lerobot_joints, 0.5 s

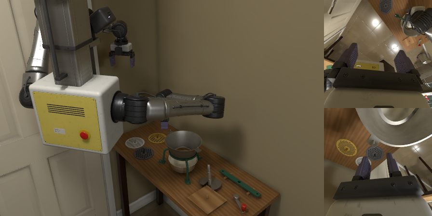R joints 73 54 -91 117 -105 81 -39, 442 -243 238, 0 0 -100, -97 -23 0, 42. L joints 148 7 -116 101 -33 73 -110, 377 -43 604, 0 0 -100, 0 -100 0, 94. Torso joints 482. Base. Camera -912 -600 1069, 86 23 -46, 26 -97 -1
{"right_j1.pos": 73.2, "right_j2.pos": 53.9, "right_j3.pos": -91.3, "right_j4.pos": 116.6, "right_j5.pos": -105.4, "right_j6.pos": 81.1, "right_j7.pos": -39.1, "right_grip.pos": 45, "left_j1.pos": 147.6, "left_j2.pos": 6.8, "left_j3.pos": -116.2, "left_j4.pos": 100.6, "left_j5.pos": -33.4, "left_j6.pos": 72.7, "left_j7.pos": -109.9, "left_grip.pos": 100, "t1.pos": 482.0, "forward.pos": 0.0, "left.pos": 0.0, "turn_left.pos": 0.0}

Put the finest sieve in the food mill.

{"right_j1.pos": 72.6, "right_j2.pos": 35.1, "right_j3.pos": -92.5, "right_j4.pos": 102.4, "right_j5.pos": -106.7, "right_j6.pos": 80.7, "right_j7.pos": -34.3, "right_grip.pos": 45, "left_j1.pos": 147.6, "left_j2.pos": 6.8, "left_j3.pos": -116.2, "left_j4.pos": 100.5, "left_j5.pos": -33.4, "left_j6.pos": 72.7, "left_j7.pos": -109.9, "left_grip.pos": 100, "t1.pos": 481.2, "forward.pos": 0.0, "left.pos": 0.0, "turn_left.pos": 0.0}
